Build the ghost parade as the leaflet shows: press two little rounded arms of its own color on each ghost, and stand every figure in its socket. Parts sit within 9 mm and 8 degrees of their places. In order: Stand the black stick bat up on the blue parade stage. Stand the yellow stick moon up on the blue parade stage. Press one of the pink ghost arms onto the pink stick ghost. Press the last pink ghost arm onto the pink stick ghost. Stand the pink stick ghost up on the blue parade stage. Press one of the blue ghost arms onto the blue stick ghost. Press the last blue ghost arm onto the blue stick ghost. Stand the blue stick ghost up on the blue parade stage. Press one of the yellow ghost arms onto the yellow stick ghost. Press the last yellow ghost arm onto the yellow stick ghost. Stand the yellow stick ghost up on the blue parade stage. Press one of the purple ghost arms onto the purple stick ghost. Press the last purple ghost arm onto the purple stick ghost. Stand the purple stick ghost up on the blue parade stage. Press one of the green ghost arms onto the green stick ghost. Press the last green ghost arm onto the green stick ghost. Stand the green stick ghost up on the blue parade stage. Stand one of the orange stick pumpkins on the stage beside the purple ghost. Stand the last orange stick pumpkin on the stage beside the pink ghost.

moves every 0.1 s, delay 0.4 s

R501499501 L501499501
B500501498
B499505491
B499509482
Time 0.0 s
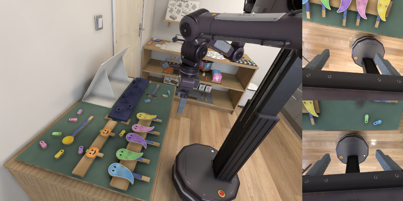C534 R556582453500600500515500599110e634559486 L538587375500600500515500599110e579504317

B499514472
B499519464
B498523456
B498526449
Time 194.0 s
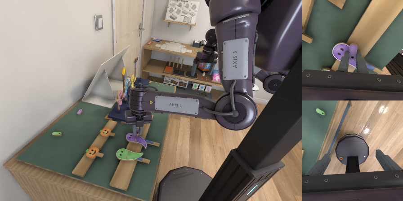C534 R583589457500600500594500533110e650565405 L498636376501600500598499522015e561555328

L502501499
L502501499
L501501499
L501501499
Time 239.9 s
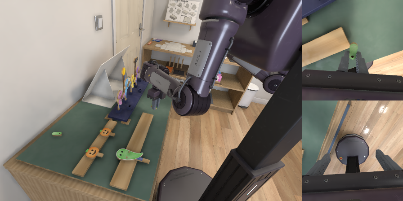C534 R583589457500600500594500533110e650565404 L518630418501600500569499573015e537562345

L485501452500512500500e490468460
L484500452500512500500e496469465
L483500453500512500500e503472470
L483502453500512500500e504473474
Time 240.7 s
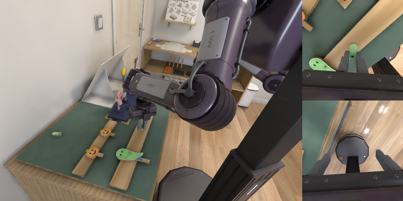C534 R583589457500600500594500533110e650565404 L501630376501600500590499543015e531540310

L494509476500506500500e510500498
L498508488e504501500
L500504495499501501500e500501501
hold
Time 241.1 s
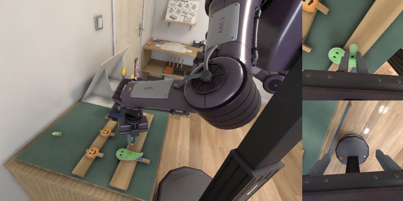C534 R583589457501600500594500533110e650565404 L493633356500600500597500526015e531529301

L501500500
hold
hold
L502499500501500500500
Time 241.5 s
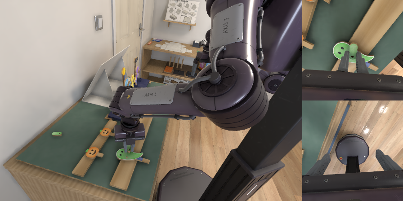C534 R583589457500600500594500533110e650565405 L491636351500600500598500522015e534529301

L502500500
L502501500
L502501500
L502501500
L501501500
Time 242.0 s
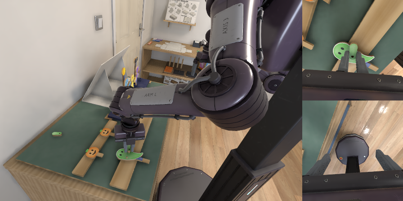C534 R583589457500600500594500533110e650565404 L491636352500600500598500522015e534529301

L501501499
L501501499
L501501500
L501501500
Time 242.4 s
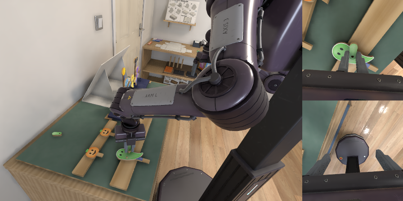C534 R583589457500600500594500533110e650565404 L492637352500600500598500522015e534529301

L501501500
L501501500
L501501499
L501501499
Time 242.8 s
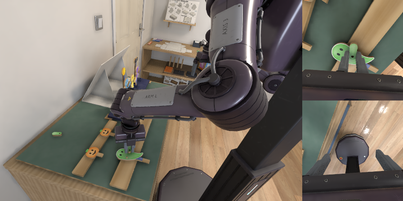C534 R583589457500600500594500533110e650565404 L492637352500600500598500522015e534529301

L501501500
L501502500
hold
L501501499
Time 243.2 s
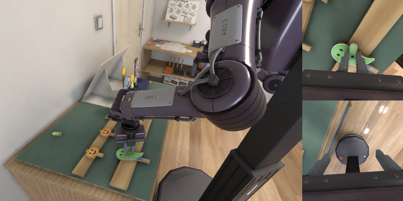C534 R583589457500600500594500533110e650565404 L492638352500600500597500522015e534530301

L501502499
L501502499
L501499499
hold
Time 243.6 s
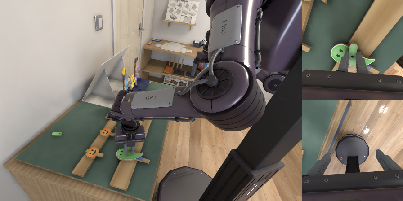C534 R583589457500600500594500533110e650565404 L491639352500600500598500522015e534530302

hold
hold
hold
hold
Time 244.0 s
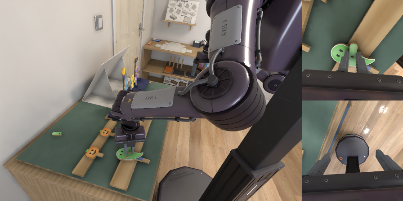C534 R583589457500600500594500533110e650565405 L491639352500600500598500522015e534530302

L501500500500500500515
L501500499500500500512
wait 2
L501499500
hold
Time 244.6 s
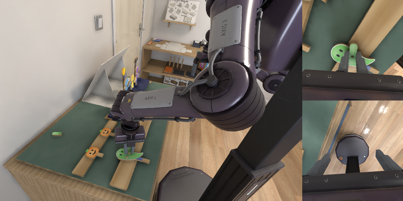C534 R583589457500600500594500533110e650565404 L491639352500600500598500522015e534530302

hold
L501498500
L502493499
L502487499e507500499
L499486500e510503501
L495487501501498501500e509506503
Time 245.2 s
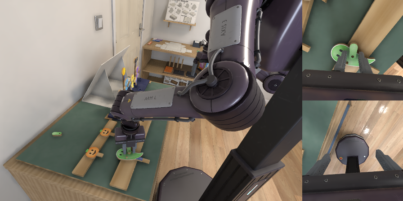C534 R583589457500600500594500533110e650565404 L491639352500600500598500522027e534530302

L487485503501493503500e512512507
L478482504500489504506e509515509
L471482506501486505500
L467484507502484506500
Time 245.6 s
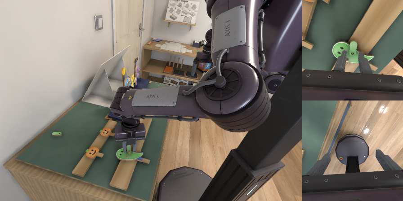C534 R583589457500600500594500533110e650565404 L491635352500600500597500522027e537530301

L465485507502483507500
L465486507502483506500
L466486507503483505497
L466486506503483505500
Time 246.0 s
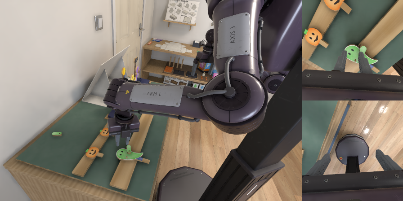C534 R583589457500600500594500533110e650565404 L482628354494600502593505537027e540535304

L466487506503483504500
L465488506503483502500
L465489506504482501500
L465489507504482500500
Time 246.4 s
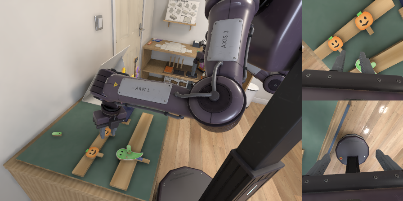C534 R583589457500600500594500533110e650565404 L466622358485599503579510560033e535540309

L466490508503483499500
L466491508503483498500
L467491507502483497500
L467491506502483496500
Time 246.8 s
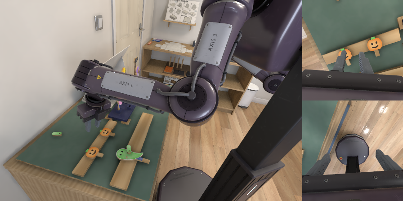C534 R583589457500600500594500533110e650565404 L450617361481598503560509579030e526544316

L468492506502483496500
L469492506502483495500
L469493507501483494500
L469494507500484494500
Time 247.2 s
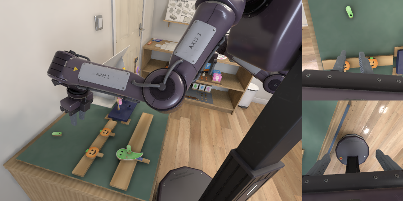C534 R583589457500600500594500533110e650565404 L435613366483599503537504593030e512545327

L472496506500485495500
L478499504500487495500
L486501501500491496500
L492502499500495498500
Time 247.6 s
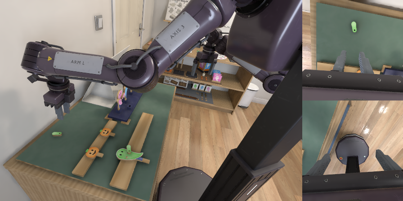C534 R583589457500600500594500533110e650565404 L420611369491600502512499599030e495539339

hold
L502500499
hold
hold
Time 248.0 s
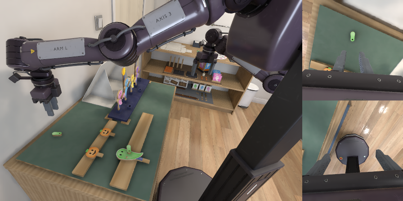C534 R583589457500600500594500533110e650565404 L409610372500600500492500600030e483528353

hold
hold
L503498500
hold
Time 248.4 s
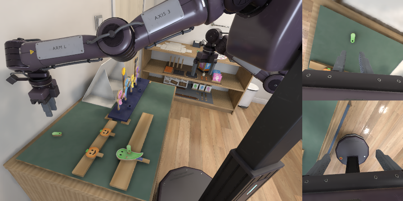C534 R583589457500600500594500533110e650565404 L408611372500600500491500600030e482527354

L503498500
hold
hold
L502499500
R501504499e498504501 L502503500e500504502
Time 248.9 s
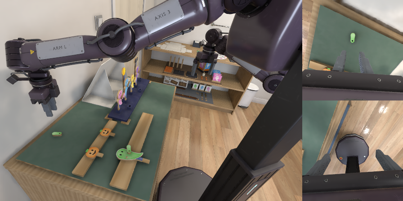C534 R583589457500600500594500533110e650565404 L409611372500600500491500600030e483527354

R501510499e498511501 L503509500e500512501
R502517500e498518502 L503517499e500518501
R502523500e499521501 L502522499e499520503
R501526500e500521500 L502525500e499520503
R501522499e499520501 L501521500e499519503
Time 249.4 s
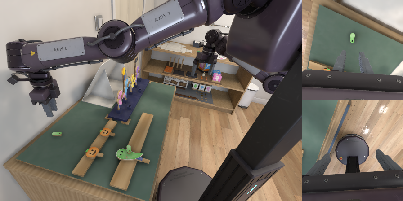C534 R583590457500600500594500533110e650565404 L409613372500600500491500600030e483528354

R502520499e499520501 L502519499e499519502
R502519499e499520502 L502518499e499519501
R502519499e498520502 L502518499e499519501
R501519500e498520502 L502518499e499520502
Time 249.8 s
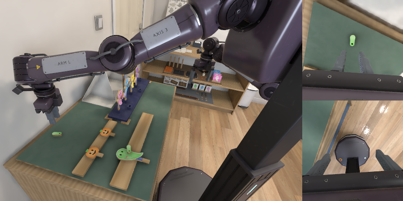C534 R583601457500600500594500533110e650574404 L409623372500600500491500600030e483537354

R501520500e498520502 L502518500e499520501
R501517500e498520502 L502516500e499519501
R501512499e496519503 L502511499e499517500
L502504499
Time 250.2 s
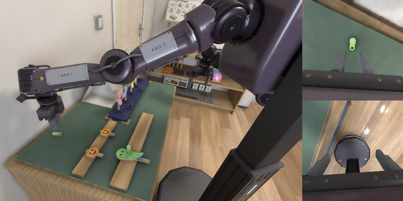C534 R583610457500600500594500533110e651583404 L409632372500600500491500600030e483546354

hold
hold
hold
hold
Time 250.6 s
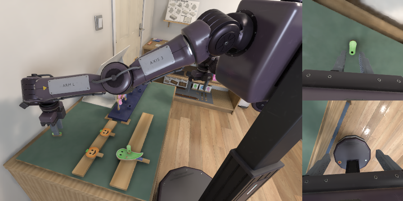C534 R583616457501600500594500533110e650592404 L409639372500600500491500600030e483555354

L502500500
L502502500
L502505499
L502507499
L502507499
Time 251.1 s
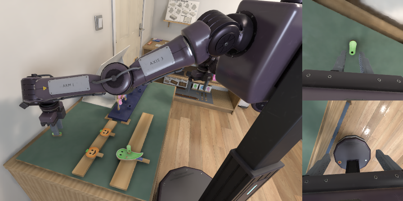C534 R583616457500600500594500533110e650592404 L409639372500600500491500600030e483555354

L502507499
L502505499
L502503500
L502500500500499501500
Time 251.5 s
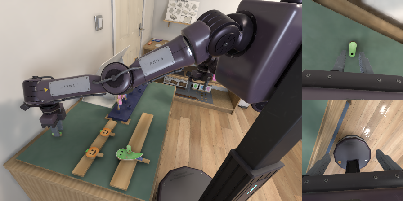C534 R583616457500600500594500533110e650592404 L409641372500600500491500600030e483555355

hold
hold
hold
L502499499500500500470
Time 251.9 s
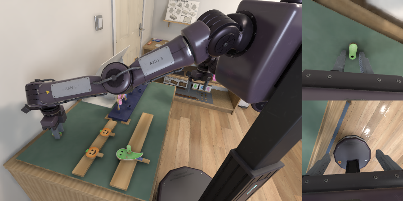C534 R583616457500600500594500533110e650592404 L409644372500600500491500600030e483555356

hold
hold
hold
hold
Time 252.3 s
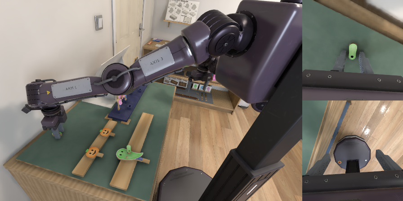C534 R583616457500600500594500533110e650592404 L409644372499600500490500600030e483556355

hold
hold
hold
R502498500 L502496500
